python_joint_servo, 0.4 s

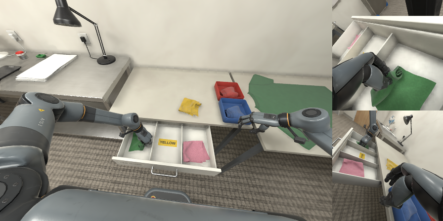R joints -4 78 -13 86 -51 59 94, 477 -380 909, 9 16 -98, 48 86 18, 42, tips 16 17 123, 26 76 125, 6 76 125, -13 40 67. L joints 65 56 -115 82 -48 34 75, 430 190 699, 8 20 -98, 34 92 22, 0, tips 17 -40 122, 24 -57 124, 6 -56 124, -14 -43 55. Torso joints 672. Base. Head 6 50. Camera 127 8 1422, 64 7 -77, 10 -99 0
right.servo_j([-0.071, 1.356, -0.231, 1.501, -0.895, 1.023, 1.647])
right.gripper.move(0.042)
right.move_thumb(0.016, 0.017, 0.123)
right.move_index(0.026, 0.076, 0.125)
right.move_middle(0.006, 0.076, 0.125)
right.move_ring(-0.013, 0.040, 0.067)
left.servo_j([1.130, 0.976, -2.000, 1.425, -0.841, 0.596, 1.314])
left.gripper.move(0.000)
left.move_thumb(0.017, -0.040, 0.122)
left.move_index(0.024, -0.057, 0.124)
left.move_middle(0.006, -0.056, 0.124)
left.move_ring(-0.014, -0.043, 0.055)
torso.move(0.672)
base.move(0.000, 0.000, 0.000)
head.move(0.104, 0.874)

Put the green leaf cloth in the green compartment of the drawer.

right.move_thumb(0.016, 0.018, 0.124)
right.move_ring(-0.013, 0.040, 0.066)
left.servo_j([1.197, 0.965, -2.070, 1.463, -0.935, 0.575, 1.374])
left.move_thumb(0.018, -0.053, 0.118)
left.move_index(0.023, -0.049, 0.122)
left.move_middle(0.006, -0.050, 0.121)
left.move_ring(-0.014, -0.043, 0.056)
base.move(0.000, 0.000, 0.001)
